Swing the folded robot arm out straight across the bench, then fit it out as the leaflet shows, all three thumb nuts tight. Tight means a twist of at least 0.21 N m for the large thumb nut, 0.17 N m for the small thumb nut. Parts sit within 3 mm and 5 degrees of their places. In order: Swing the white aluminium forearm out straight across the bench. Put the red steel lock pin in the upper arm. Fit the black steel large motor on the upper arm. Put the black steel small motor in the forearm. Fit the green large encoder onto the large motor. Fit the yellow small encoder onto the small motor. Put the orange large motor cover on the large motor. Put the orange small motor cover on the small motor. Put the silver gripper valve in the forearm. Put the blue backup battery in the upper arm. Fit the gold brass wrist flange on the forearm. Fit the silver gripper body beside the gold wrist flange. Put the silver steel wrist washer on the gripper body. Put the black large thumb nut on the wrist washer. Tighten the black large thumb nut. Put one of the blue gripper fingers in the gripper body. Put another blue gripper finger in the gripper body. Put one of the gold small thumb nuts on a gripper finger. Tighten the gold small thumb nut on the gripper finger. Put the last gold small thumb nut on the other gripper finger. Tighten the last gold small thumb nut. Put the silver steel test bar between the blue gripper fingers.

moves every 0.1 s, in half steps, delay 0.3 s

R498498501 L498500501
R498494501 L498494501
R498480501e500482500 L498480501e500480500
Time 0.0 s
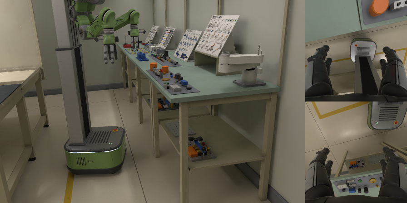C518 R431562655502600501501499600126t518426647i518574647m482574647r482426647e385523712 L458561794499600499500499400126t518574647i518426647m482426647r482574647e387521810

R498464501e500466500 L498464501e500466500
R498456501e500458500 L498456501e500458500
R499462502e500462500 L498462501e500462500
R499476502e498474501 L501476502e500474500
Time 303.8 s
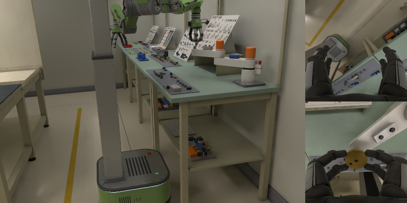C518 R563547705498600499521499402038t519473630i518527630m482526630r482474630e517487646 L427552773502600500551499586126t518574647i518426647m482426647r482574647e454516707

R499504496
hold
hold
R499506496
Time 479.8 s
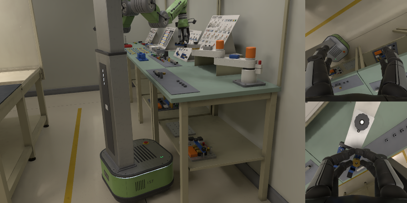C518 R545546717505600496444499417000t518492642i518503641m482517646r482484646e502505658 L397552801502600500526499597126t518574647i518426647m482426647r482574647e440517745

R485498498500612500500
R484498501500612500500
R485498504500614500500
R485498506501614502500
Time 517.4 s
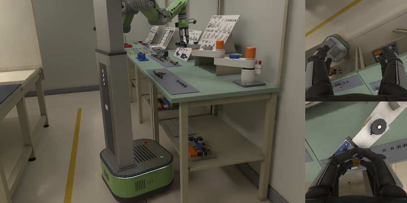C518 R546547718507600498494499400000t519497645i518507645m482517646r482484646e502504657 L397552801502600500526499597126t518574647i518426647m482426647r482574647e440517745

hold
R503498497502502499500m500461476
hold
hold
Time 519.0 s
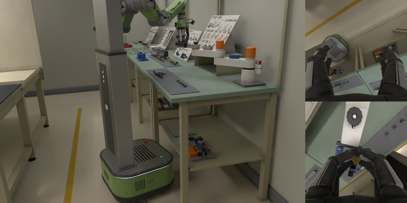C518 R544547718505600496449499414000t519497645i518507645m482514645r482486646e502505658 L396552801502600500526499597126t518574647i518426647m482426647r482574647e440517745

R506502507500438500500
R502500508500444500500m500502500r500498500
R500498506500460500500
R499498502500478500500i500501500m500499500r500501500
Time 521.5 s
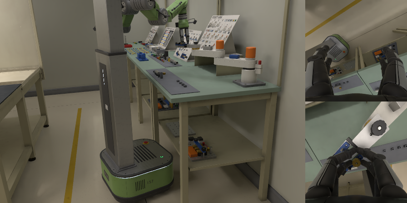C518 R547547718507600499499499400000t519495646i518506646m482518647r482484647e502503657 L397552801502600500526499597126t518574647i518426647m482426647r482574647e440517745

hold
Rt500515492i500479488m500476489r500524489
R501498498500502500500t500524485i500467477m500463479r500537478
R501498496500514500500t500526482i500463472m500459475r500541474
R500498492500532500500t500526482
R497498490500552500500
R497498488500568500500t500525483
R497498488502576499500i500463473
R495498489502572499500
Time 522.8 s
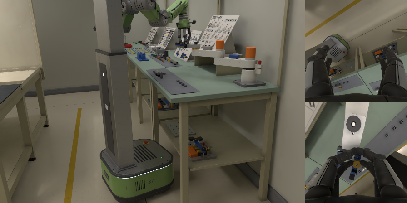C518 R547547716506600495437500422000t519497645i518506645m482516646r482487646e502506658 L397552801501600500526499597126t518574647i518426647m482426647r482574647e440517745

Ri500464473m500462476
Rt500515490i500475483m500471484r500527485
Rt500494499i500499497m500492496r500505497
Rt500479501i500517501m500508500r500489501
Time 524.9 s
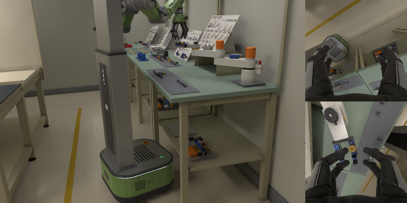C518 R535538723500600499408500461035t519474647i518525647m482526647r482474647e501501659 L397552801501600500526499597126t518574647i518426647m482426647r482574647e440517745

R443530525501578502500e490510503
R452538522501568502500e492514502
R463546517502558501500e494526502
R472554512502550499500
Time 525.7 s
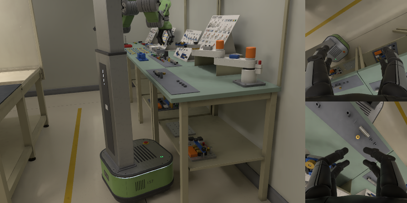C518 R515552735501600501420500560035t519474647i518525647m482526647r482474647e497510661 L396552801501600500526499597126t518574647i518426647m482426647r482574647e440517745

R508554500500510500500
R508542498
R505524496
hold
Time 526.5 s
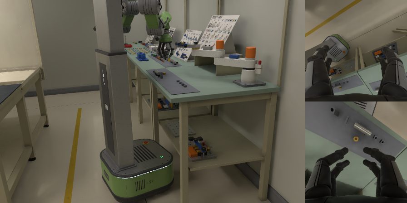C518 R516570736501600501431500573035t519474647i518525647m482526647r482474647e497518660 L397552801502600500526499597126t518574647i518426647m482426647r482574647e440517745

R499542496
R498560494
R498570494
R499574496
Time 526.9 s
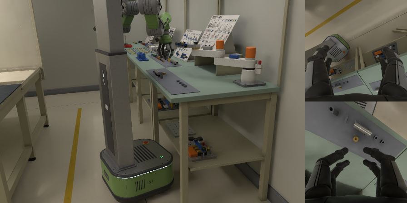C518 R516575736501600501431500573035t519474647i518525647m482526647r482474647e497519659 L396552801502600500526499597126t518574647i518426647m482426647r482574647e440517745

R497576497
R497568497
R499558496
R501542496
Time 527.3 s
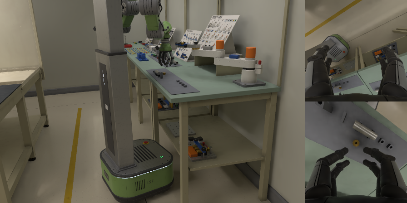C518 R515590735501600501431500573035t519474647i518525647m482526647r482474647e497523659 L397552801502600500526499597126t518574647i518426647m482426647r482574647e440517745

R501526496
R499512498
hold
R499500498
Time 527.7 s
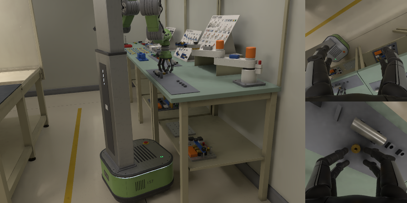C518 R515600735501600501431500573035t519474647i518525647m482526647r482474647e497525659 L397552801502600500526499597126t518574647i518426647m482426647r482574647e440517745

hold
Rt500503500i500497500m500497500r500503500
Rt500505500i500495500m500495500r500505500
Rt500505500m500495500r500505500
Rt500505500i500495500m500494500r500505500
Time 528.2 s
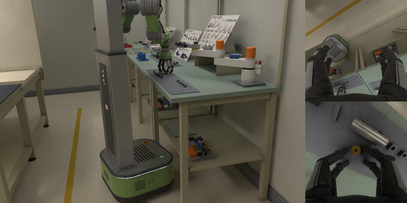C518 R515600735501600501431500573035t519474647i518525647m482525647r482474647e497525659 L396552801502600500526499597126t518574647i518426647m482426647r482574647e440517745

Rt500505500i500495500m500494500r500505500
Rt500505500i500495500m500494500r500505500
Rt500503500i500495500m500494500r500505500
Rt500500499i500500499m500494500r500505500
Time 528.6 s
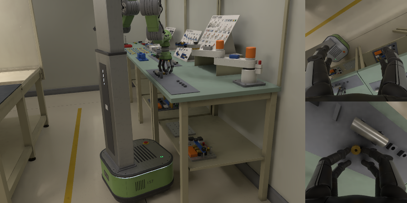C518 R515600735501600501431500573022t519481647i518519647m482519647r482480647e497525659 L397552801502600500526499597126t518574647i518426647m482426647r482574647e440517745

Rm500494500r500505500
Rm500494500r500505500
Rm500494500r500505500
Rt500500501i500501501m500494500r500505500
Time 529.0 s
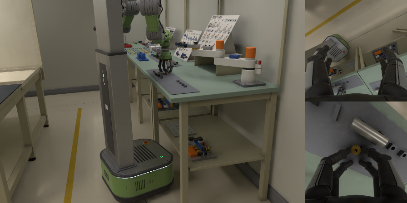C518 R515600735501600501431500573022t519481647i518519647m482512647r482486647e497525659 L396552801502600500526499597126t518574647i518426647m482426647r482574647e440517745

Rr500505500
Ri500501500r500505500
Rt500504499i500496499m500495498r500504499
Rt500509497i500487496m500487494r500511495
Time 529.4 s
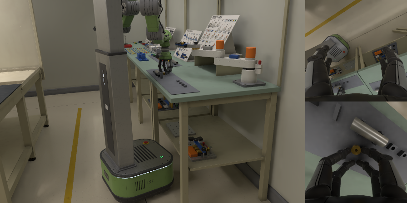C518 R515600735501600501431500573023t519481647i518520647m482506647r482491647e497525659 L397552801502600500526499597126t518574647i518426647m482426647r482574647e440517745

Rt500506499i500495500m500498499r500504499
Rt500504498i500495498m500493497r500507497
Rt500509496i500488495m500486493r500514493
Rt500514494i500480491m500479488r500521489
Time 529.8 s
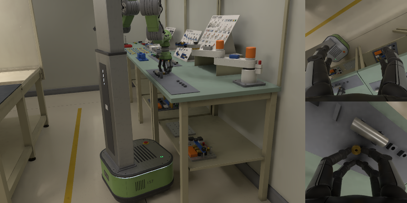C518 R515600735501600501431500573019t519483647i518518647m482505647r482493647e497525659 L397552801502600500526499597126t518574647i518426647m482426647r482574647e440517745

hold
hold
R501486498
R501472498
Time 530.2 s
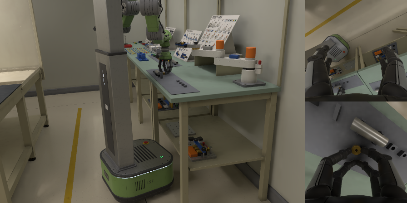C518 R515600735501600501431500573018t519484646i518518646m482504646r482494646e497525659 L397552801502600500526499597126t518574647i518426647m482426647r482574647e440517745

R499460498
R499454498
R500456500
R499466498500500500500
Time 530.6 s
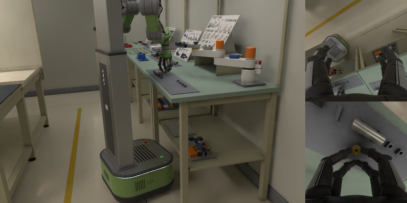C518 R515595735501600502431500573018t519484646i518518646m482504646r482494646e497524658 L397552801502600500526499597126t518574647i518426647m482426647r482574647e440517745

R499482498
hold
hold
hold
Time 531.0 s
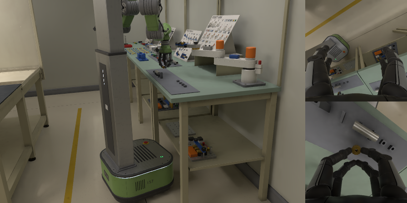C518 R515588735501600502431499573018t519484646i518518646m482504646r482494646e497523658 L396552801502600500526499597126t518574647i518426647m482426647r482574647e440517745

R495478505500496500500
R490454515500490500500
R493424527500480500500
R498402530500472500500e506464536
R513388530500462500500
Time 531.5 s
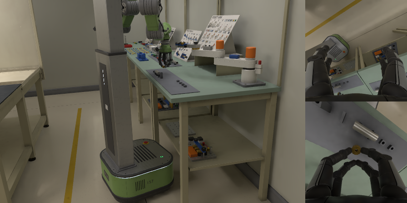C518 R514585736501600502430499571018t519484646i518518646m482504646r482494646e497522659 L397552801502600500526499597126t518574647i518426647m482426647r482574647e440517745

R529386523498456501500
R546392514498452501500
R554402507500450500500
R562418499500450500500
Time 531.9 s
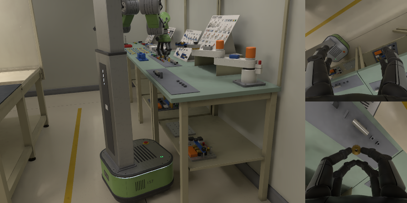C518 R515565742501600503415499553018t519484646i518518646m482504646r482494646e499513667 L396552801502600500526499597126t518574647i518426647m482426647r482574647e440517745

R569432493498452501500
R577448484498452501500
R583464476500452500500
R582484468499458498500e523470493 Le500502500
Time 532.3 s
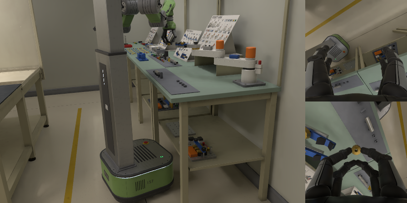C518 R526545743499600503402499520018t519484646i518518646m482504646r482494646e504502671 L397552801502600500526499597126t518574647i518426647m482426647r482574647e440517745

R577498464499468498500
R559508467499480498500
R539512476
R519508486
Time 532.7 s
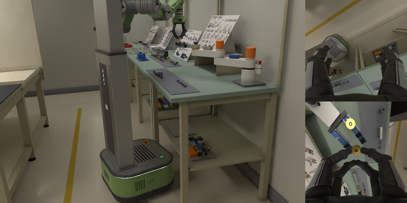C518 R543539738498600502401499488018t519484646i518518646m482504646r482494646e509496671 L397552801501600500526499597126t518574647i518426647m482426647r482574647e440517745

hold
hold
R499498496
R501500496
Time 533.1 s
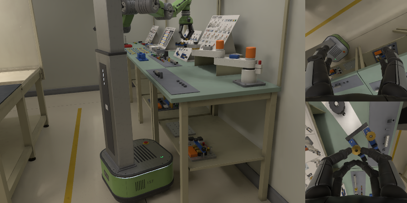C518 R550541734499600502402499482018t519484646i518518646m482504646r482494646e510496670 L397552801502600500526499597126t518574647i518426647m482426647r482574647e440517745

R504502499
R506506500
R506506498
R501506498
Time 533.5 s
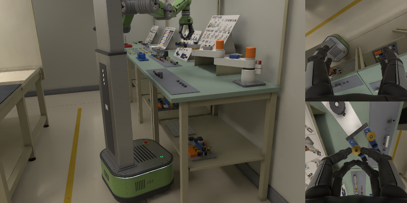C518 R550542734499600502402499482018t519484646i518518646m482504646r482494646e510497670 L397552801502600500526499597126t518574647i518426647m482426647r482574647e440517745

R499506498
R499508498
R499506498
R501506496
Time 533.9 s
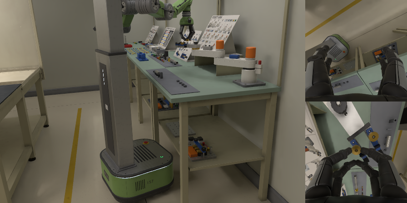C518 R551543734499600501402499482018t519484646i518518646m482504646r482494646e511497670 L397552801502600500526499597126t518574647i518426647m482426647r482574647e440517745

hold
hold
hold
hold
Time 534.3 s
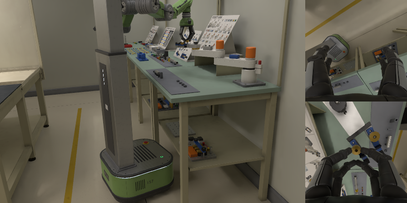C518 R551545734499600501402499482018t519484646i518518646m482504646r482494646e511498670 L397552801502600500526499597126t518574647i518426647m482426647r482574647e440517745

hold
hold
R499498496
hold
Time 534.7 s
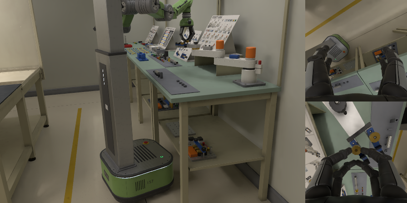C518 R551545734499600502402499482018t519484646i518518646m482504646r482494646e511498670 L397552801502600500526499597126t518574647i518426647m482426647r482574647e440517745

hold
R499502498
R499504498
R499506496
R499506496
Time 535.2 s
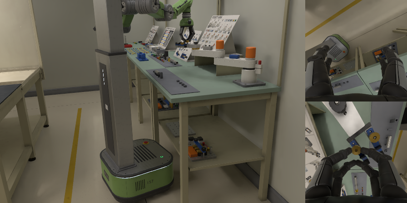C518 R551545734499600502402499482018t519484646i518518646m482504646r482494646e511498670 L397552801502600500526499597126t518574647i518426647m482426647r482574647e440517745

hold
hold
hold
R505500496500526500500
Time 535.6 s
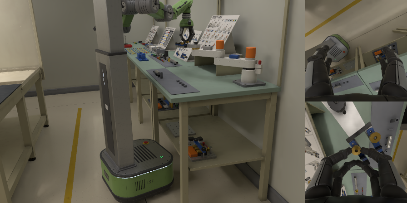C518 R551546734499600502402499482018t519484646i518518646m482504646r482494646e511499670 L397552801502600500526499597126t518574647i518426647m482426647r482574647e440517745

R509500495500556500500
R513500494500586500500
R516500491502606499500
R516500489502616499500
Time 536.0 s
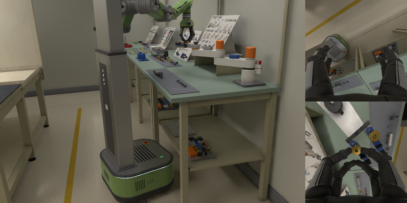C518 R552546734499600502400499501018t518484646i518518646m482504646r482494646e511500670 L396552801502600500526499597126t518574647i518426647m482426647r482574647e440517745

R515498485500618500500
R510500483500618500500
R507500481500618500500
R503498480500618500500
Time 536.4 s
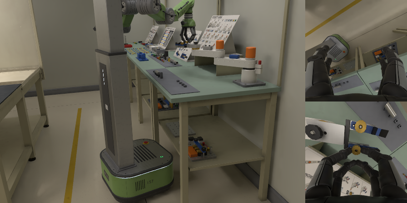C518 R557546733501600502432499573018t519484646i518518646m482504646r482494646e513504671 L397552801502600500526499597126t518574647i518426647m482426647r482574647e440517745

R499498482500616500500
R497498482500616500500
R493498481500618500500
R489498484500618500500
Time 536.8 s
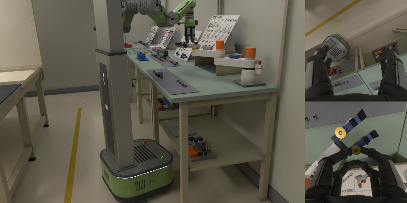C518 R559546728502600500512499599018t519484646i518517646m482504646r482494646e513508670 L397552801502600500526499597126t518574647i518426647m482426647r482574647e440517745

R488498487500614500500
R489498491500596500500
R490498494500572500500
R495496497500540500500
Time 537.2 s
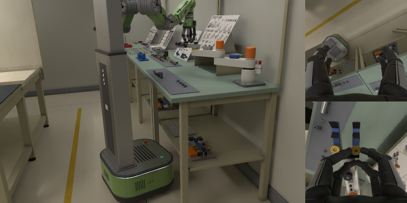C518 R557546724502600498583499556018t519483646i518517646m482504646r482494646e512511668 L397552801502600500526499597126t518574647i518426647m482426647r482574647e440517745

hold
hold
hold
Rt500507497i500491497m500489495r500511495
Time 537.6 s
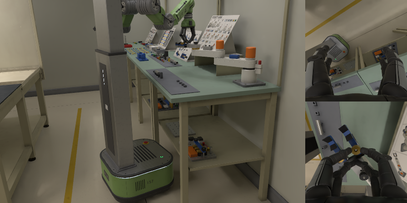C518 R555546722501600498597500525018t519483647i518517646m482504646r482494646e511511667 L396552801502600500526499597126t518574647i518426647m482426647r482574647e440517745

Rt500501500i500499500m500499500r500501500
R502490499502496499500t500499500i500501500m500501500r500499500
R502484499502492499500t500499500i500502500m500501500r500498500e499478498 Le500502500
R504484499500474500500t500499499i500502499m500502499r500498499
R506488500498450499500t500498500i500503500m500502500r500498500
R509494504498418499500t500492500i500509501m500512500r500488500
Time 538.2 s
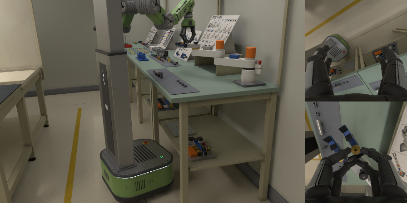C518 R556544723501600498596499528021t518481647i518518646m482506647r482492647e511509667 L397552801502600500526499597126t518574647i518426647m482426647r482574647e440517745

R510496507498394499500t500494500i500507501m500516500r500486500
R509498510499384498500t500498500i500505501
R508498512499382496500i500500501r500493500
R504498513501384496500i500498500m500504500
